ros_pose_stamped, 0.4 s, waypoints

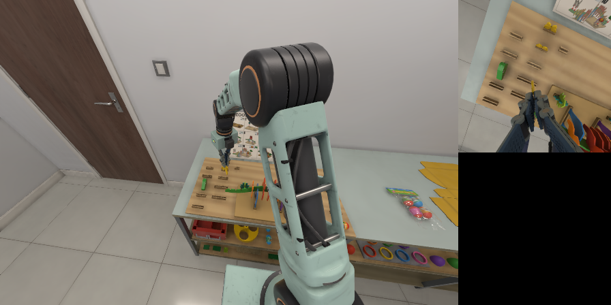R 497 225 203, 1 0 -100, 62 -79 0, 3. Base. Camera 2 145 736, 73 9 -68, 12 -99 0
pose: {position: {x: 0.4969, y: 0.2247, z: 0.2035}, orientation: {x: -0.945, y: -0.326, z: -0.005, w: 0.000}}
gripper: {position: 0.0031}
base: {forward: 0.0000, left: 0.0000, turn_left: 0.000}

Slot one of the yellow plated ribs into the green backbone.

pose: {position: {x: 0.4346, y: 0.1607, z: 0.2183}, orientation: {x: -0.996, y: -0.086, z: -0.002, w: -0.001}}
gripper: {position: 0.0000}
base: {forward: 0.0000, left: -0.0001, turn_left: 0.000}
